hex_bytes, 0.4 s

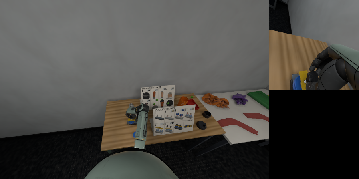R -36 847 475, 0 100 0, -83 0 55, 28, tips 20 32 148, 31 80 149, 7 79 150, -14 51 67. Base. Head -5 43. Camera 976, 0 69 73, 100 0 0

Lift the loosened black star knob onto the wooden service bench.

A3D8257BC800800800E1C800800800800800800800800800800800800800800800800800
